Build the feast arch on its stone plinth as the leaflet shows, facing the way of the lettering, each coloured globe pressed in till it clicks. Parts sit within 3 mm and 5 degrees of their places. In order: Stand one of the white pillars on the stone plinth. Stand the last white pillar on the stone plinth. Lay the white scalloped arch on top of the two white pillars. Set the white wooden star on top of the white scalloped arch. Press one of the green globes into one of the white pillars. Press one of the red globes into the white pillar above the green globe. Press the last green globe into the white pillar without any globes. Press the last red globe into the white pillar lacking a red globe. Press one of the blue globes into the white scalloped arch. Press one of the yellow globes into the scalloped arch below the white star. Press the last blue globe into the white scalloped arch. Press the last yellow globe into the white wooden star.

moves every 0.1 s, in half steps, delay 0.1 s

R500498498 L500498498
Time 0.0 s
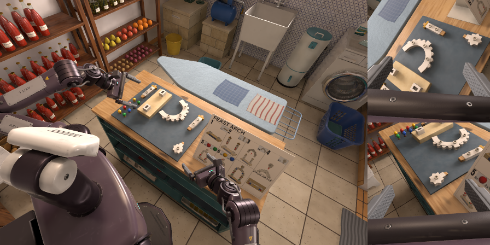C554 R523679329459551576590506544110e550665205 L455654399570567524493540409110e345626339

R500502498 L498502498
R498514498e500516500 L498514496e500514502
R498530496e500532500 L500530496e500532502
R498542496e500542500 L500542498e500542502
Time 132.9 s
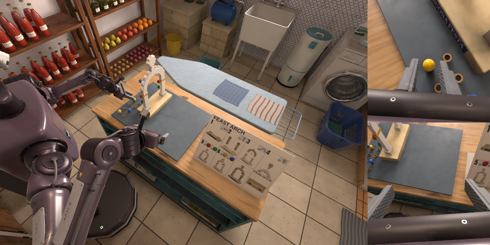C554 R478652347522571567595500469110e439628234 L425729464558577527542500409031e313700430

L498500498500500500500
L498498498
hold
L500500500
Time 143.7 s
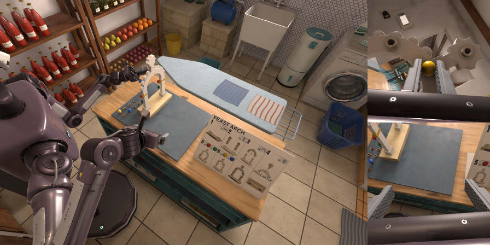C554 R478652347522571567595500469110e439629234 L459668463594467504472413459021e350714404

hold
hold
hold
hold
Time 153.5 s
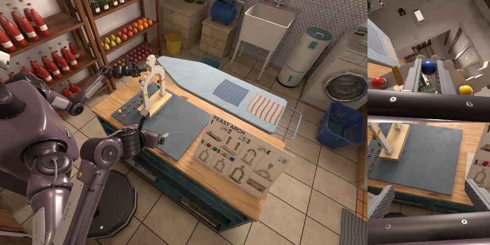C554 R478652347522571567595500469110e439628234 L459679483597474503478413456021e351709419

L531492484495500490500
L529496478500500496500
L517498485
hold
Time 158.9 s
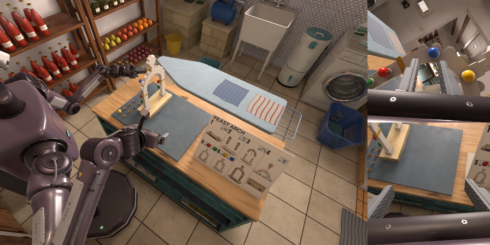C554 R478652347522571567595500469110e439628234 L453684478600492495490419442031e341708423

L452530467526508526500
L449532463526508526500
L449534461526508526500
L449534459526510524500e452492501
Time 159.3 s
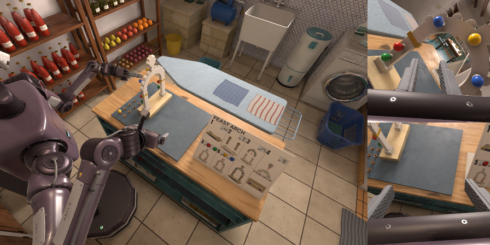C554 R478652347522571567595500469110e439629234 L442691470599514490502432427031e328707425

L447534456526512524500e454490499
L447536456526512524500
L447538454526510524500
L445538454526512522500e438480500
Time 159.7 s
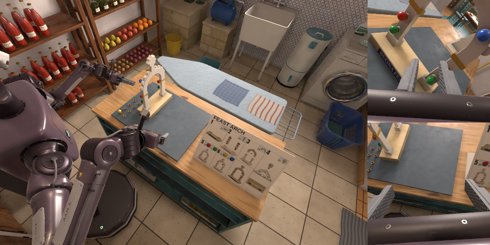C554 R478652347522571567595500469110e439628234 L430699460593534487507448415031e316705423

L445536452526514522500e430470507
L447536452526514522500
L447538454528514522500e446470500
L449538455528514522500e440460506
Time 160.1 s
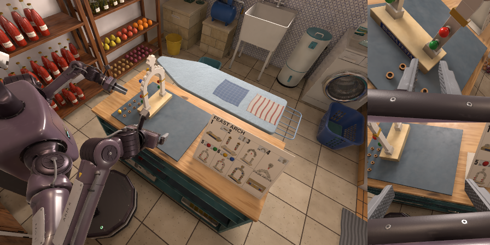C554 R478652347522571567595500469110e439629234 L419708450584552487505468405031e302699423

L451538455526514522500e448460506
L451540457526514522500e464472498
L455538463526516522500e474478500
L464540468523516520500
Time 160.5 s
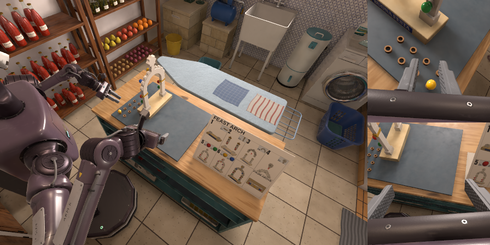C554 R478652347522571567595500469110e439629234 L408716441573568490498488401031e293692423

L474540474521512519500
L485538481517510513500
L497540490509506507500
L506538496502502504500
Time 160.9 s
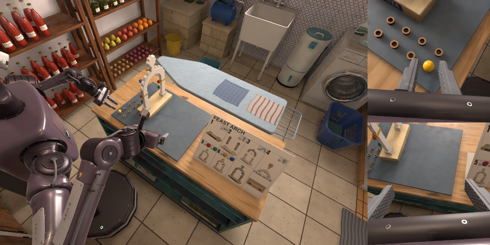C554 R478652347522571567595500469110e439629234 L405726437564576494491500400031e291690423

L504522498
L500506498
hold
hold
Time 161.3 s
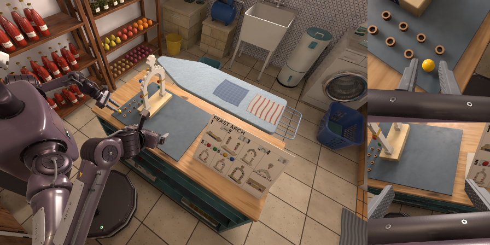C554 R478652347522571567595500469110e439629234 L406729436564577494491500400031e291691422

L504510500
L508522497
L506524498
L504518500
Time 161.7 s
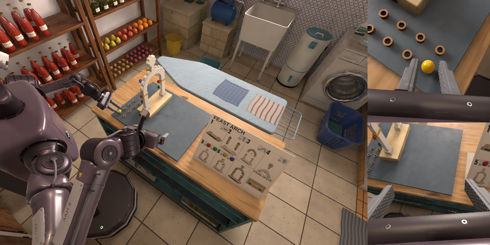C554 R478652347522571567595500469110e439629234 L408733436564577494491500400031e292692421

L504516498
L504514498
L502508498
hold
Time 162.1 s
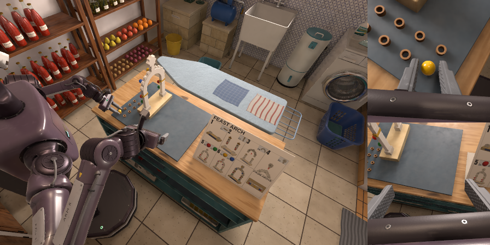C554 R478652347522571567595500469110e439629234 L409736436564577494491500400031e293693421

hold
L498498500500500500469
hold
hold
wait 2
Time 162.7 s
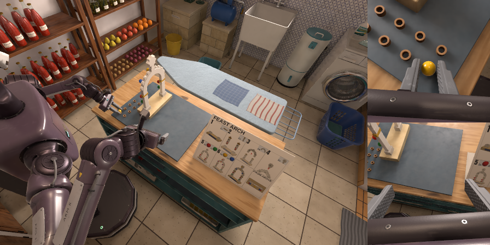C554 R478652347522571567595500469110e439629234 L409736436564577494491500400021e293693421

hold
hold
L498490500
L498480500e504502504
L498472498
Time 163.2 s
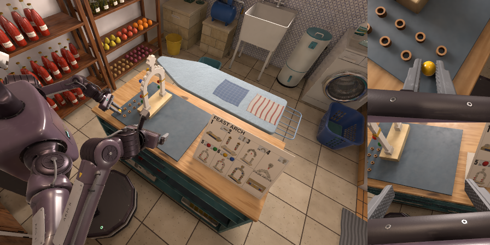C554 R478652347522571567595500469110e439629234 L409733436564577494491500400021e293693421

L498468498
L498466498
L498468500
L498478500
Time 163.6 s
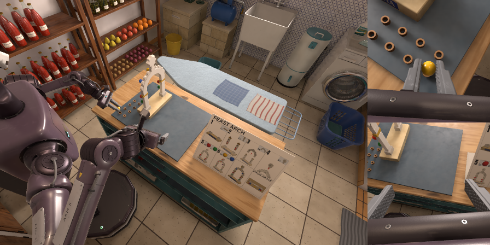C554 R478652347522571567595500469110e439628234 L409726436564577494491500400021e294692425

hold
hold
hold
L511480507495498492500
L525458518489498485500
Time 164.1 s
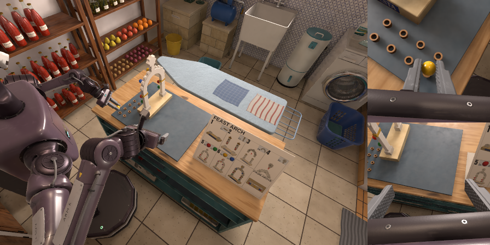C554 R478652347522571567595500469110e439628234 L409725436564576494491499400021e295692426

L536440528485498479500
L542428533482496473500
L545422535478494469500e533518508
L543420535478496469500e537520507
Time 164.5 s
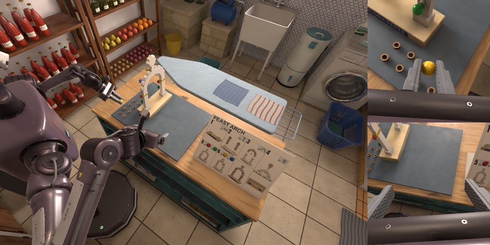C554 R478652347522571567595500469110e439629234 L418711443577563487493488401021e300694429

L541418535480496469500
L541420535480496469500
L539420535478498467500
L534422534478498467500
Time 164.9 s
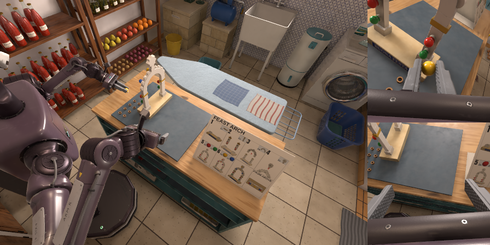C554 R478652347522571567595500469110e439629234 L427694451589540481491474404021e308697431

L534426534480498469500
L532428532480498469500e548518503
L530430528480498467500
L530432528480498467500
